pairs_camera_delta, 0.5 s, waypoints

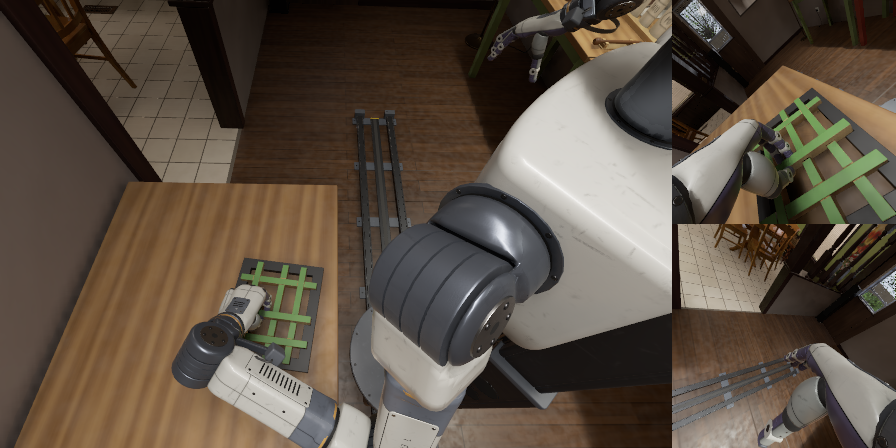R 442 -396 782, -3 51 86, -64 -67 38, 96, tips 15 -12 123, 21 106 124, 4 106 125, -13 107 122, -28 104 102. L -165 197 686, 0 47 88, -17 87 -46, 8, tips 16 -37 123, 24 -60 125, 5 -59 124, -11 -43 56, -22 -41 51. Base. Camera 733, 3 -51 -86

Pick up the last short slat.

R: position x=+0 y=+0 z=+0 | L: position x=-1 y=+4 z=+6 rotation rx=+2.5 ry=+0.1 rz=+0.0 grip=-8 thumb thumb_x=+1 thumb_y=-21 thumb_z=-9 index index_x=-3 index_y=+11 index_z=-5 middle middle_x=+0 middle_y=+11 middle_z=-5 ring ring_x=+0 ring_y=+0 ring_z=+0 little little_x=+0 little_y=+0 little_z=+0 | base forward=+0 left=+0 turn_left=+0.0
